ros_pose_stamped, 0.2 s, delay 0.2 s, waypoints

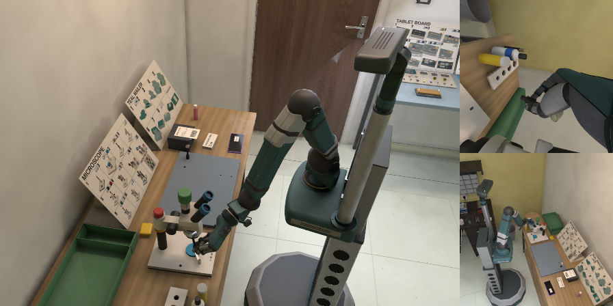R 381 433 200, 77 18 -62, -19 98 5, 3, tips 17 34 124, 17 59 125, 6 45 63. Base. Camera 42 1157 1321, 23 -71 -66, -94 -34 4
pose: {position: {x: 0.3808, y: 0.4330, z: 0.1998}, orientation: {x: -0.073, y: 0.896, z: 0.065, w: 0.432}}
gripper: {position: 0.0028}
thumb: {thumb_x: 0.0166, thumb_y: 0.0343, thumb_z: 0.1242}
index: {index_x: 0.0169, index_y: 0.0594, index_z: 0.1255}
middle: {middle_x: 0.0064, middle_y: 0.0447, middle_z: 0.0631}
base: {forward: 0.0000, left: 0.0000, turn_left: 0.000}

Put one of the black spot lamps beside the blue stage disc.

pose: {position: {x: 0.3922, y: 0.4245, z: 0.1356}, orientation: {x: -0.083, y: 0.879, z: 0.057, w: 0.467}}
gripper: {position: 0.0008}
thumb: {thumb_x: 0.0187, thumb_y: 0.0494, thumb_z: 0.1192}
index: {index_x: 0.0185, index_y: 0.0450, index_z: 0.1200}
middle: {middle_x: 0.0064, middle_y: 0.0448, middle_z: 0.0631}
base: {forward: -0.0001, left: 0.0000, turn_left: 0.000}
